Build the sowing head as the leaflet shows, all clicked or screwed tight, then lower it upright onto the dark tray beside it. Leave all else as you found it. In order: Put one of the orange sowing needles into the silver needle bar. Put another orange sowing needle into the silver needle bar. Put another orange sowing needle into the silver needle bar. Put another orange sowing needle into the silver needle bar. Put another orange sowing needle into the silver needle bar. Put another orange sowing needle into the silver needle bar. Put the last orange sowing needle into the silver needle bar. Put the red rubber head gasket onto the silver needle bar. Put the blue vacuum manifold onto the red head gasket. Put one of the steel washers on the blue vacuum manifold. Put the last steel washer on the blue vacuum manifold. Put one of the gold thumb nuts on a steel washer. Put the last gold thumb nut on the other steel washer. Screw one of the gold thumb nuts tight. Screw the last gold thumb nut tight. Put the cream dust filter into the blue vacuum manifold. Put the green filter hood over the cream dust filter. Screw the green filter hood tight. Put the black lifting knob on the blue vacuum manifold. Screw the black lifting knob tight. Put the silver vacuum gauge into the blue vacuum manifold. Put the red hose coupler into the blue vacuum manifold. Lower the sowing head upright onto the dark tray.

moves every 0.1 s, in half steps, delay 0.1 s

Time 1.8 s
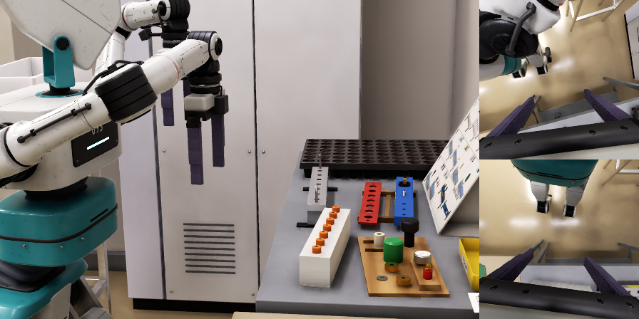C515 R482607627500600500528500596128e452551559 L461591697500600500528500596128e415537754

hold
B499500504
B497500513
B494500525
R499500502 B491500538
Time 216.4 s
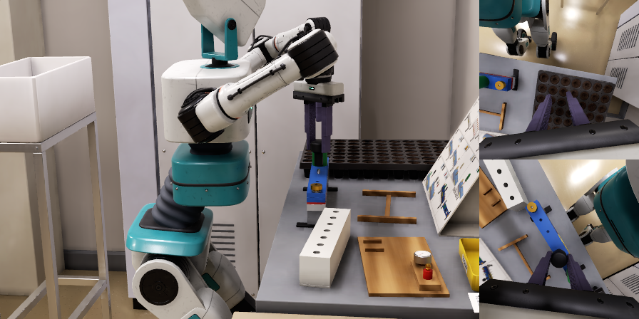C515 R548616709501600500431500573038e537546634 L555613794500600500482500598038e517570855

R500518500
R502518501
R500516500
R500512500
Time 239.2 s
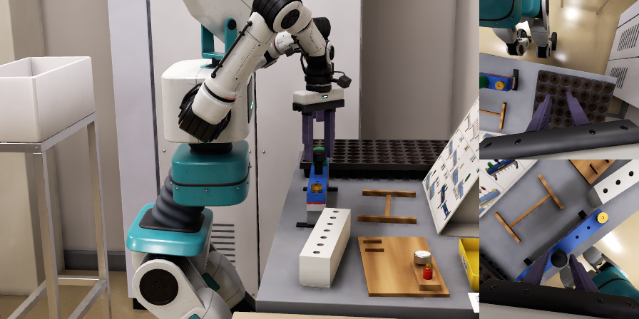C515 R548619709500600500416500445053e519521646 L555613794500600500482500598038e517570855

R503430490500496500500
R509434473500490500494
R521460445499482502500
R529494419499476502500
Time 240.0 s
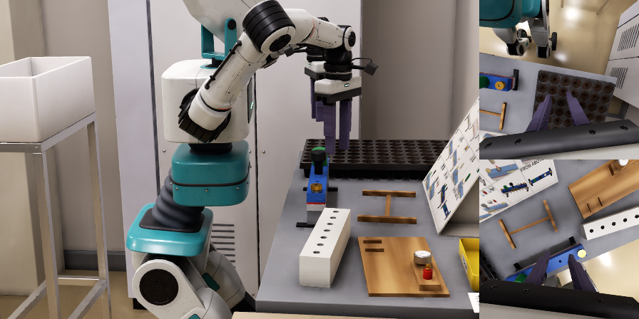C515 R559612679499600501438501421047e514534619 L555613794500600500482500598038e517570855

R541534386498464499500e487562433
R541534386498464499500e486566439
R543534387498464499500e485570445
R544534385498466499500e483558458
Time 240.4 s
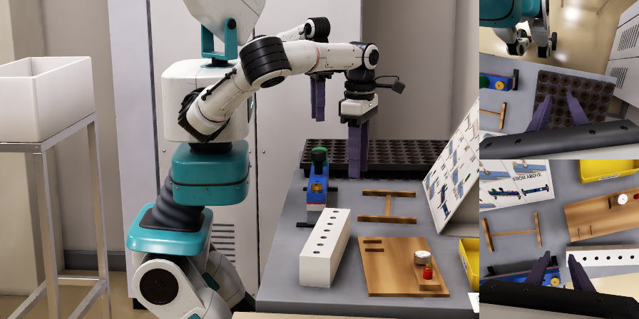C515 R568620654499600501462501407047e511549604 L555614794500600500482500598038e517570855

R544534385496466498500
R543534387497464496500e489550472
R543534387499464497500e493546479
R543534387498464499500
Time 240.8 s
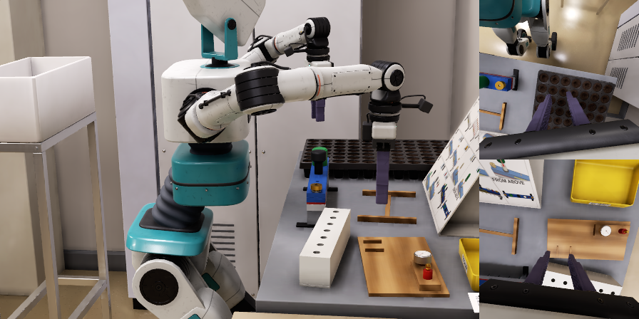C515 R577627629499600501488501401047e508560598 L555613794500600500482500598038e517570855

R543532387498464499500
R541530391499466497500
R540530397499468497500
R535524417497474496500
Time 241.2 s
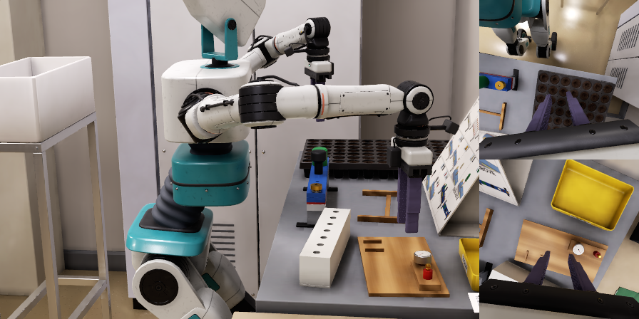C515 R585634605499600501514502401047e511565598 L555613794500600500482500598038e517570855

R525516445496484498500
R514506471498490499500
hold
R503500499
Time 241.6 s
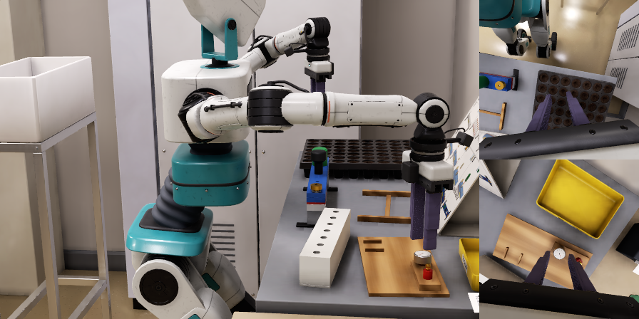C515 R588637597499600501523501403047e514567599 L555613794500600500482500598038e517570855

hold
hold
hold
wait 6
R500510500
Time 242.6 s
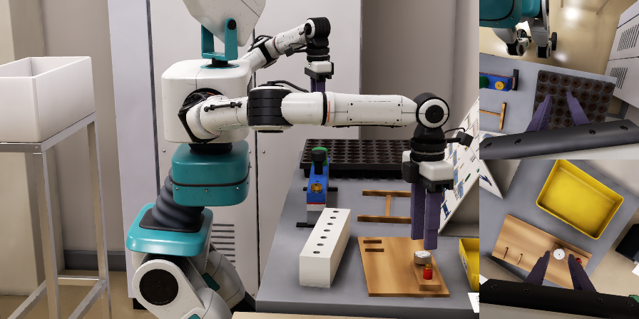C515 R589637597499600500523500403047e514567599 L555613794500600500482500598038e517570854

R500522500499500497500
R500534500
R498538499
R500532500
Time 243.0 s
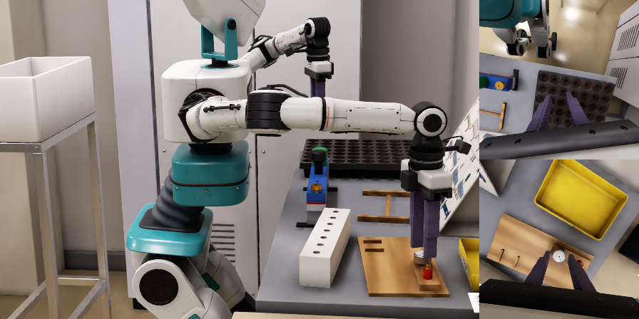C515 R589643597500600500523500403047e513569598 L555613794500600500482500598038e517570854

R500520500
R500510500
hold
hold
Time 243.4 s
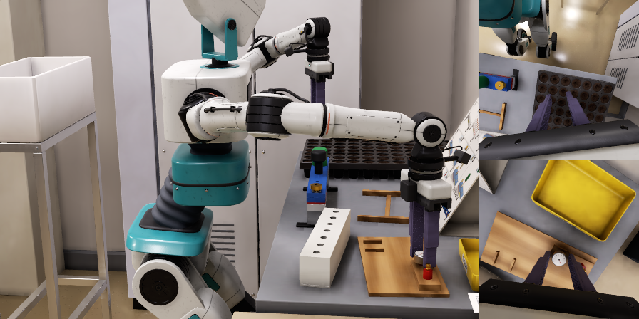C515 R589646597501600500523500403047e513570598 L555613794500600500482500598038e517570855

R500498500500500500460
R500498500500500500460
R500500500500500500460
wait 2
R500500500500500500490
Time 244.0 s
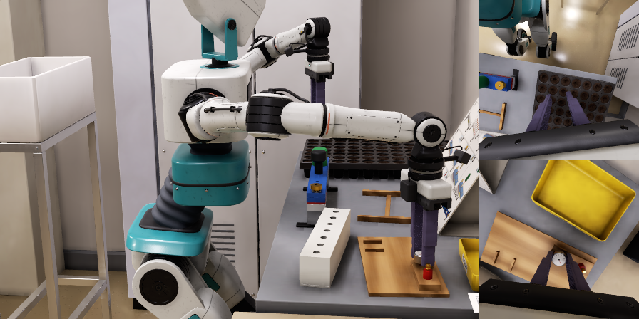C515 R589646597501600500523500403033e513570598 L555613794500600500482500598038e517570855

R500500500500500500490
R500500500500500500490
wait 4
R500484500
R499466502e501484503
R496440509500496500500e496474503
R489424521499492502500e492472503
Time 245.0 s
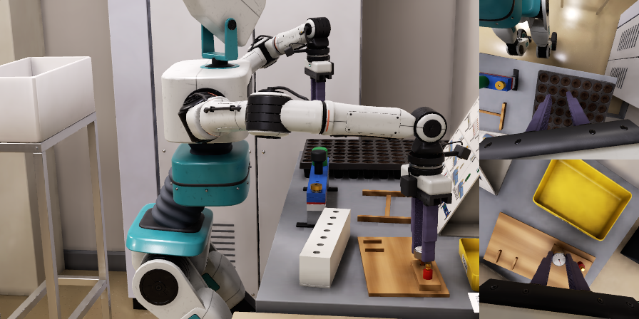C515 R588641597501600500523500403033e513567598 L555613794500600500482500598038e517569855

R475432550499480502500e479476496
R462452580500470500500e473484491
R453468595502464501500e471490490
R448478604501460503500e479492494
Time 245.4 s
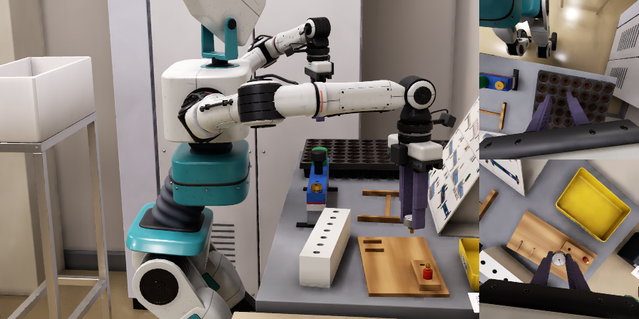C515 R582628610501600499539499408033e507563596 L555613794500600500482500598038e517570855

R446482607501458503500e487490498
R447484610502456501500
R447482610502456501500
R445482609501458503500
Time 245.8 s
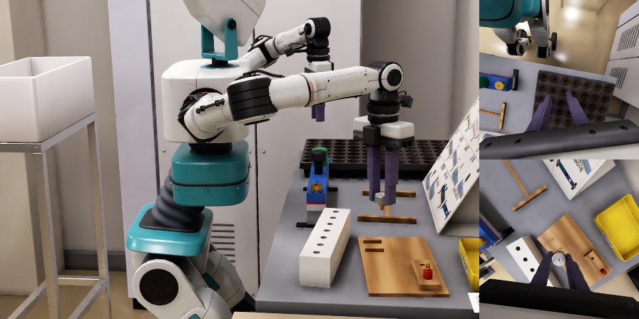C515 R571624634501600499567498426033e505561597 L555613794500600500482500598038e517570855

R446482612503458504500
R447484610504458502500e524468523
R447484610502458501500e528462530
R445484609502458501500e537462538
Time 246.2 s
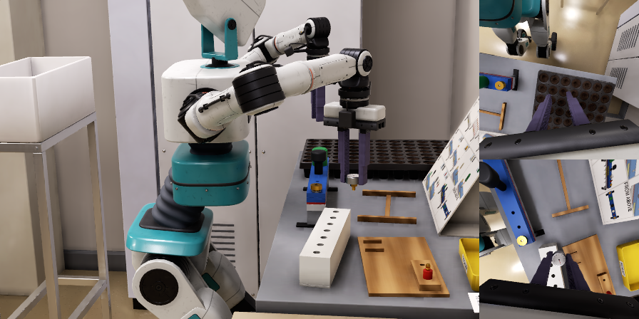C515 R559619657501600499587499450033e511554602 L555613794500600500482500598038e517569855

R447484610502458501500e540462545
R450486605503460504500e542462550
R458506584503468504500
R471528562504476502500
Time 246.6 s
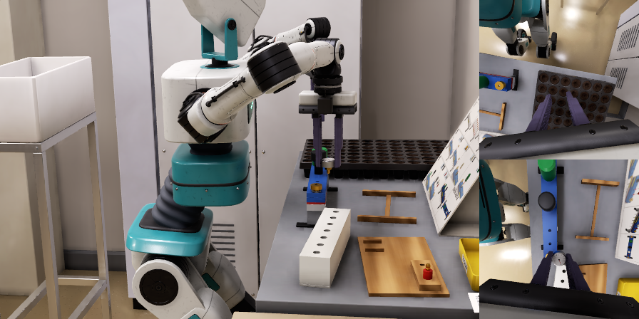C515 R548616680501600499598499478033e519546612 L555613794500600500482500598038e518570854

R485538535502486501500
R493532514
R498520504
hold
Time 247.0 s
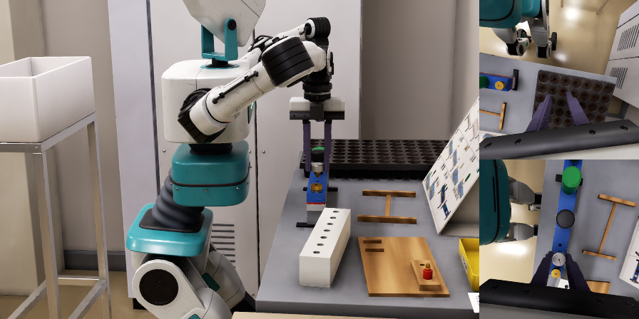C515 R545624686500600499599500487033e523547615 L555613794500600500482500598038e517570854

hold
hold
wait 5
R503502517
R504506531502500501500
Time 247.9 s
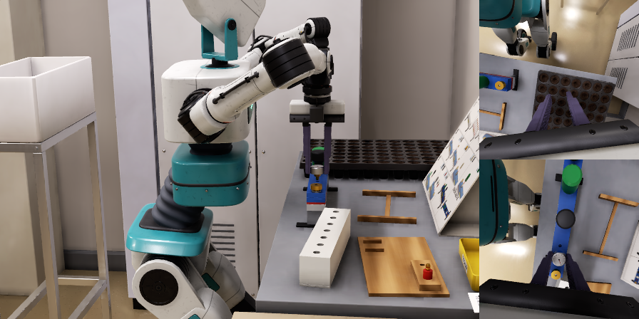C515 R545624687500600500599500487033e525547616 L555613794500600500482500598038e517570854

R504512529
R503518517
R501522507
R499520502e504500502
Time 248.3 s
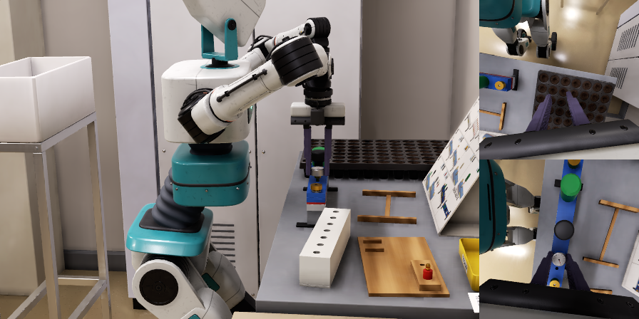C515 R545628692500600500599500487033e528548620 L555613794500600500482500598038e517570854

R500512500
hold
hold
R500512500
R500518500
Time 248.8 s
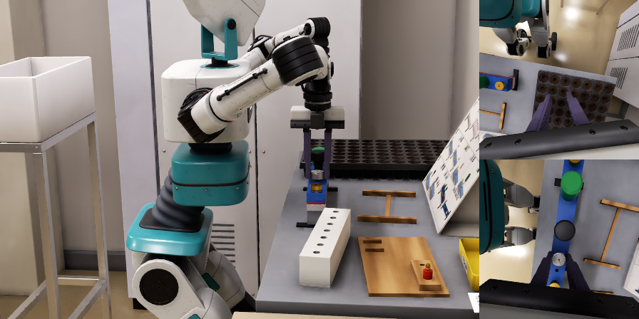C515 R545629692500600500599500487033e528547620 L555613794500600500482500598038e517570855

R500520500
hold
hold
R500514500
R500508500
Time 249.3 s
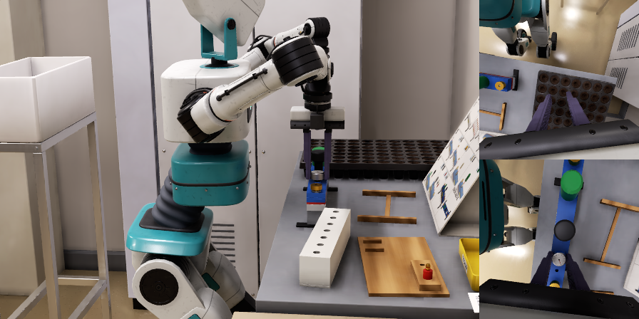C515 R545629692500600500599500487033e528547620 L555613794500600500482500598038e517570855

R500502500
R500498500
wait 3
R502500501500500500510
R502502501500500500513
hold
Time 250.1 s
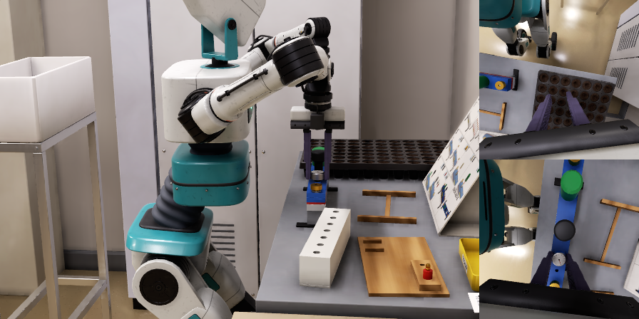C515 R545629692500600500599500487033e528547620 L555613794500600500482500598038e517569854

hold
hold
R498498499
R498484499
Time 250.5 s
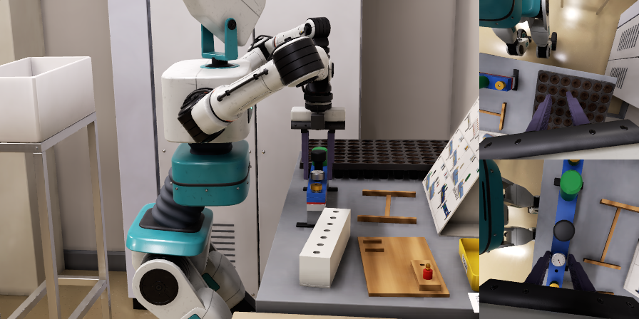C515 R545629692500600500599500487046e529547620 L555613794500600500482500598038e517570855

R501464498
R506442487
R512434468500500500484
R522458437e457506456
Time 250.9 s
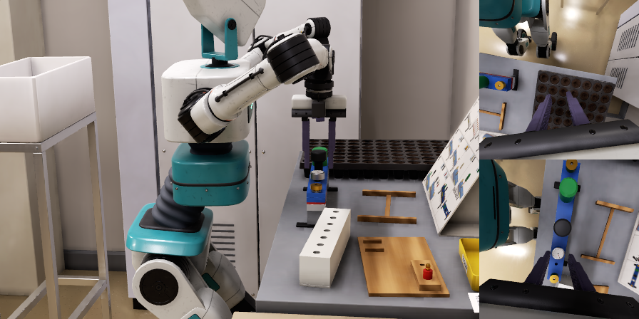C515 R547618688500600501599500486046e524545616 L555613794500600500482500598038e517570855

R535490408
R542512389
R544522381
R545524379e450548448
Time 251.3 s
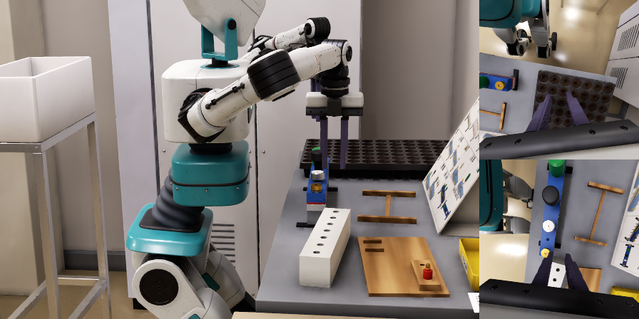C515 R555618665500600501599501487030e513555603 L555613794500600500482500598038e517570855

R546526380e455540460
R547526378e463536471
R546526377
R546524377
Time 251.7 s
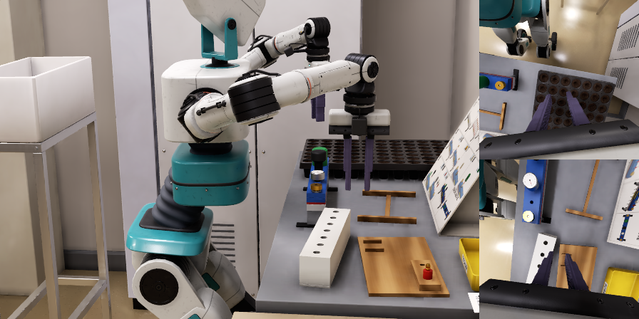C515 R565624639499600501599501486030e504564595 L555614794500600500482500598038e517570855

R547524378
R547526378
R547526378496498498500e503508499
R547526378e512504504
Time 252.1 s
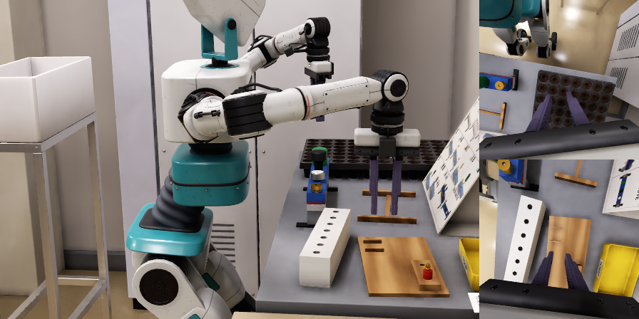C515 R575629612499600501599501487030e503568594 L555613794500600500482500598038e517570855

R548524381e527504509
R546524385e538504514
R544520394e542504519
R532516422e538506517
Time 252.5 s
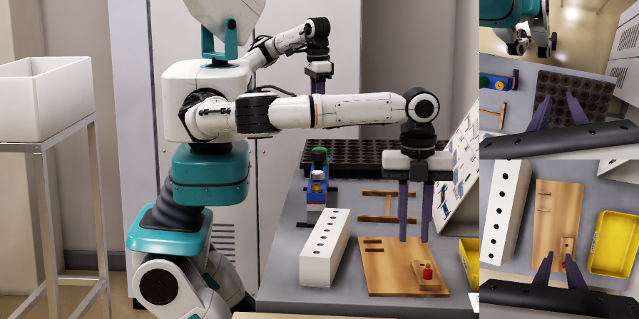C515 R585634587499600501599501487030e511569597 L555613794500600500482500598038e517569855

R521510453e527502513
R513504478
hold
R503500499
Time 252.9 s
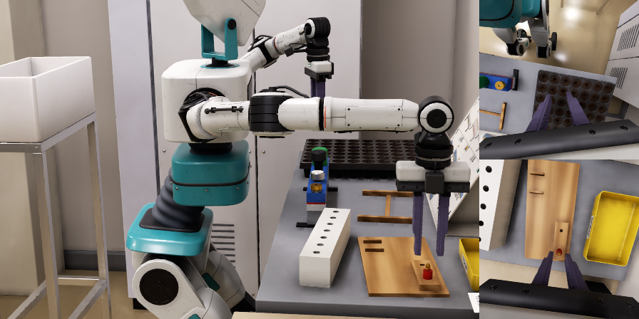C515 R587635581499600500599501487030e515569599 L555613794500600500482500598038e517569855

hold
hold
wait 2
R500512500
R500526500501500498500
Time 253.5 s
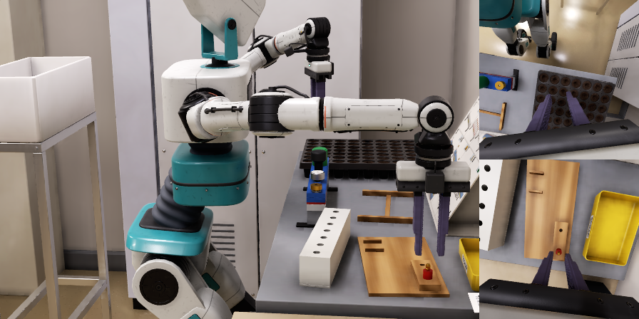C515 R588636581500600500599500487030e514570598 L555613794500600500482500598038e517569855

R500542500
R500548500
R498540499
R500526500
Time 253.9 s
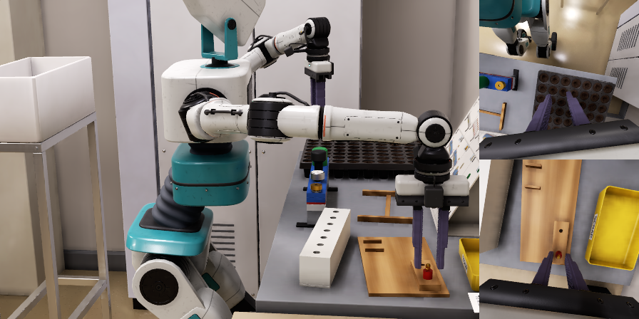C515 R587645581500600500599500487030e514573598 L555613794500600500482500598038e517569855

R500512500
hold
hold
R500500500500500500470
R500500500
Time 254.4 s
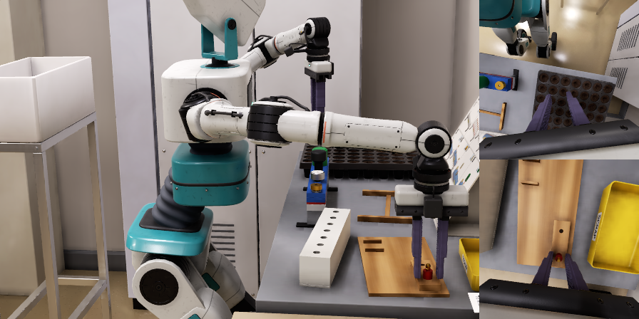C515 R587647581501600500599499487030e514574597 L555613794500600500482500598038e517569855

hold
hold
hold
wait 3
R500484500
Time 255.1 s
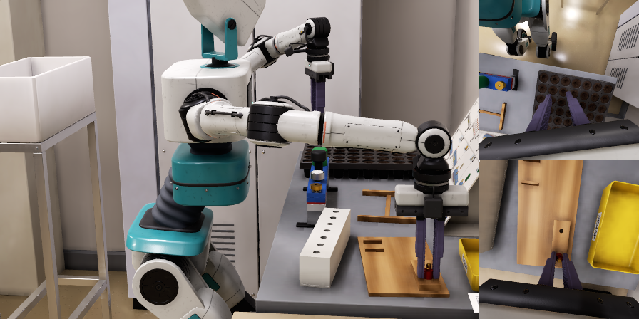C515 R587647581500600500599500487017e514574597 L555613794500600500482500598038e517569855

R500464500
R500432500
R496410507
R486412529
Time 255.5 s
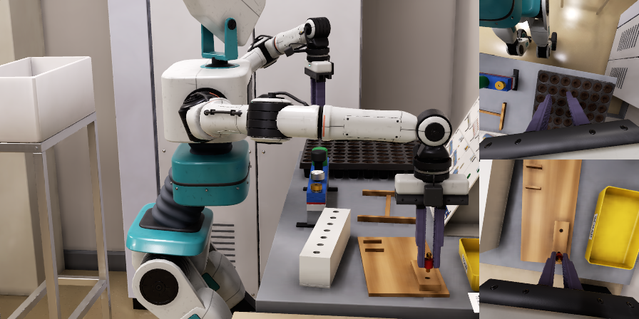C515 R587636581501600500599499487017e513569598 L555613794500600500482500598038e517569855

R476430553
R464460581e458482486
R453484604
R448496613
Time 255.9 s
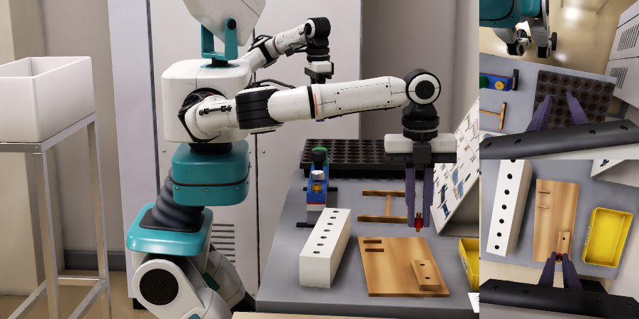C515 R581623595501600499599499487017e504566595 L555613794500600500482500598038e517570855

R447498615
R449498615
R449498615
R448498617e501490503
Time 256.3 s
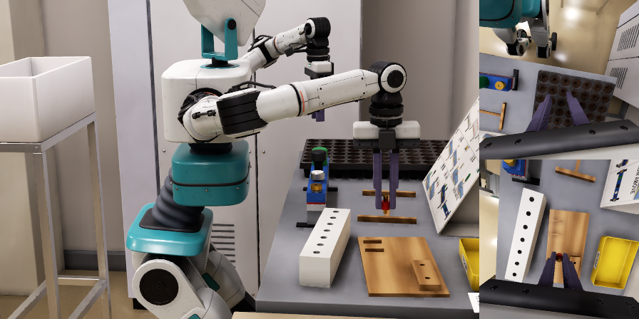C515 R570622620501600499599498487017e500567593 L555613794500600500482500598038e517570855

R448498617e509478509
R448498617
R448500617
R449498615
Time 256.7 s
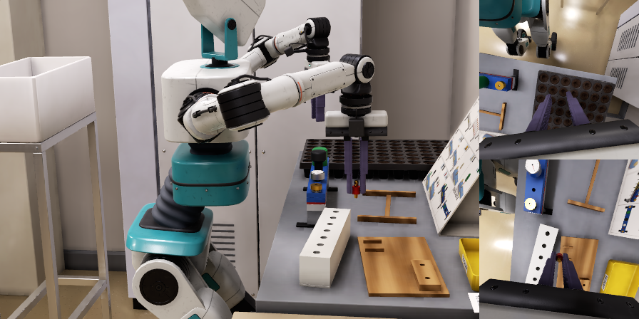C515 R558622645501600499599498487017e503562595 L555613794500600500482500598038e517570854

R449498615
R452498610503502504500e547454541
R455500598
R468500573
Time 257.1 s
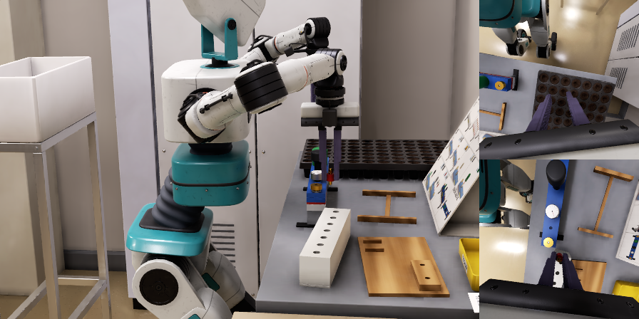C515 R548621668501600499599499486017e513553604 L555613794500600500482500598038e518570854

R479500547
R490500524
hold
hold
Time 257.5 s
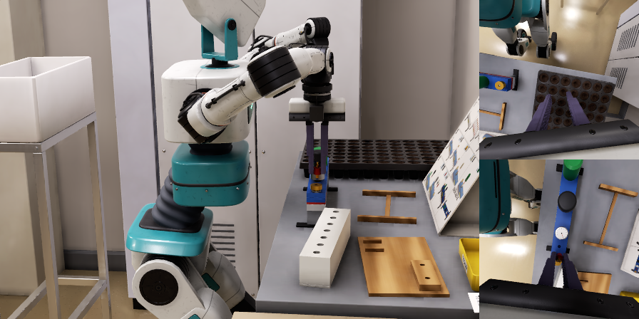C515 R544621677500600500599500486017e516550607 L555613794500600500482500598038e517570854

hold
hold
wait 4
R501502512
R502506523
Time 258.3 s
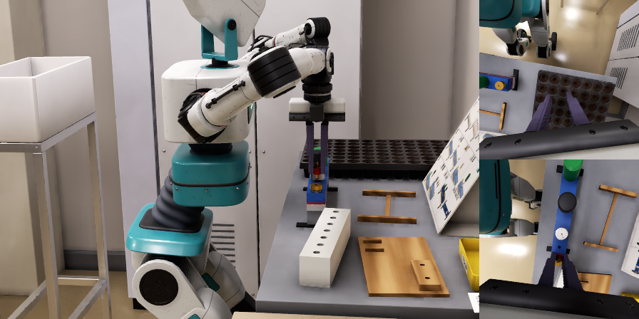C515 R544621677500600500599500486017e517550608 L555613794500600500482500598038e517570854

R501518521
R501530512
R500530504
R500526500
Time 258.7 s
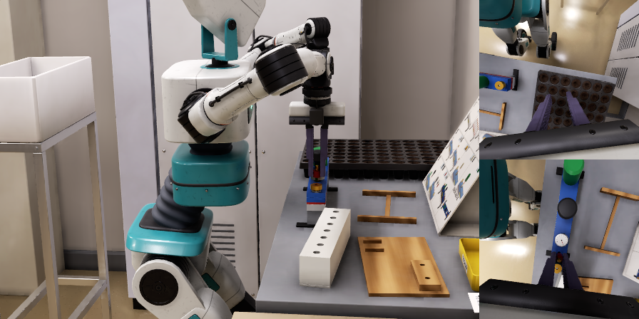C515 R544626681500600500599500486017e521551610 L555613794500600500482500598038e517570854

R502520501
R502516501e503498504
R500510500
hold
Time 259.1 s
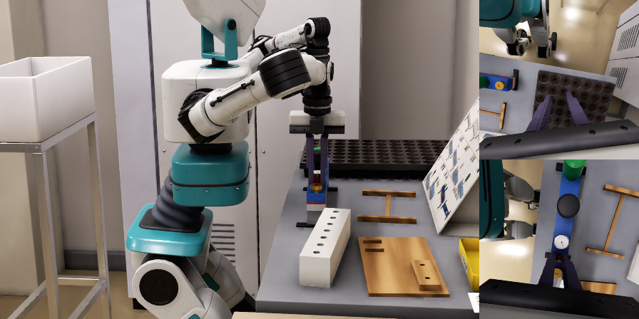C515 R544630681500600500599500486017e521551610 L555613794500600500482500598038e517570854

hold
R502512501
R502520501
hold
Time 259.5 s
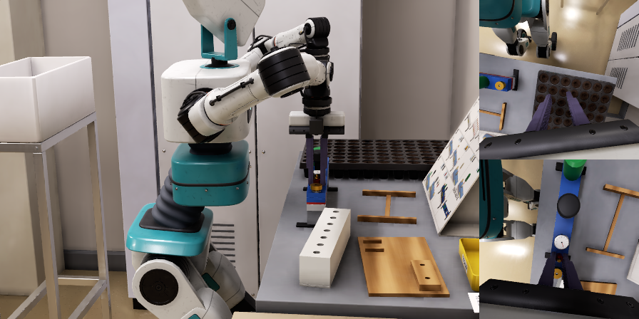C515 R544630681500600500599500486017e521551610 L555613794501600500482500598038e517570854

R502520501
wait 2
R502514501
R502508501
R502502501
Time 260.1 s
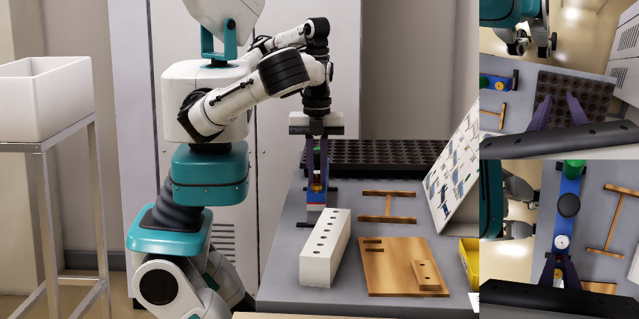C515 R544630681500600500599500486017e521551610 L555614794500600500482500598038e517570855

R502498501
R502496501
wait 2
R502498501500500500510 L499500488500488500516
R502500501500500500514 L496500471500472500500
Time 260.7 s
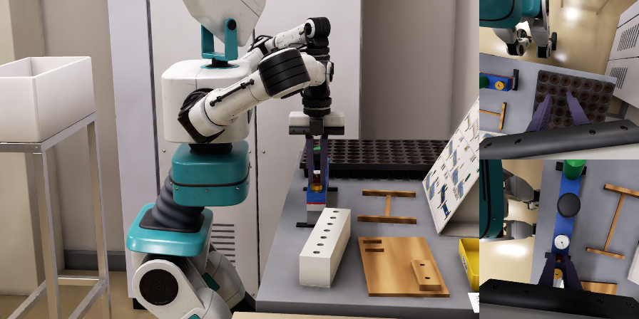C515 R544630681500600500599500486017e521551610 L555613794500600500481500598038e518569854

L495498444500448500500
R500498500 L493498420500426500500
R500486500 L492496404500410500500e558450446
R498466499 L489496396497400501500e555442434
